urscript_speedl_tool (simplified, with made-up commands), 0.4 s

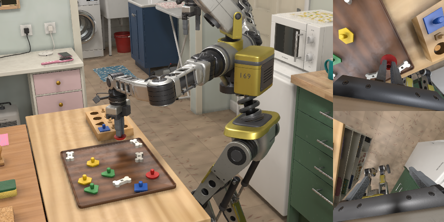R 111 454 2270, 0 100 0, 54 0 84, 110. L -202 719 1645, 0 100 0, 40 1 92, 12. Base. Camera 800, -1 36 93, 100 3 0

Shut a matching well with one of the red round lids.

right: speedl(in_tool([0.000, 0.000, 0.000, 0.00, 0.00, 0.00]), a=5)
right: rq_move(0)
left: speedl(in_tool([0.103, 0.223, -0.036, 0.00, 0.00, 0.00]), a=5)
left: rq_move(254)
set_base([0.000, 0.000, 0.000])
